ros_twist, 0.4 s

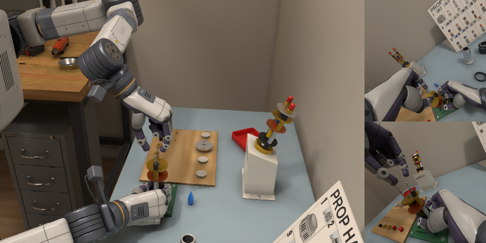R 539 -107 864, 5 93 -36, 99 -1 12, 7, tips 22 31 124, 17 63 125, 6 43 72, -10 40 64, -21 39 58. L 537 -116 989, 2 0 -100, -100 0 -2, 11, tips 15 -29 124, 15 -66 126, 6 -44 74, -10 -40 66, -22 -39 60. Base. Camera 677 -841 1475, -9 86 -50, 99 11 1

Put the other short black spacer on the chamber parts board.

right_twist: {linear: {x: 0.000, y: 0.000, z: 0.000}, angular: {x: 0.00, y: 0.00, z: 0.00}}
right_gripper: {position: 0.008}
right_thumb: {thumb_x: 0.000, thumb_y: 0.000, thumb_z: 0.000}
right_index: {index_x: 0.000, index_y: 0.000, index_z: 0.000}
right_middle: {middle_x: 0.000, middle_y: 0.000, middle_z: 0.000}
right_ring: {ring_x: 0.000, ring_y: 0.000, ring_z: 0.000}
right_little: {little_x: 0.000, little_y: 0.000, little_z: 0.000}
left_twist: {linear: {x: 0.002, y: -0.003, z: -0.055}, angular: {x: 0.00, y: 0.00, z: 0.00}}
left_gripper: {position: 0.011}
left_thumb: {thumb_x: 0.000, thumb_y: 0.000, thumb_z: 0.000}
left_index: {index_x: 0.000, index_y: 0.000, index_z: 0.000}
left_middle: {middle_x: 0.000, middle_y: 0.000, middle_z: 0.000}
left_ring: {ring_x: 0.000, ring_y: 0.000, ring_z: 0.000}
left_little: {little_x: 0.000, little_y: 0.000, little_z: 0.000}
cmd_vel: {linear: {x: 0.000, y: 0.000}, angular: {z: 0.000}}
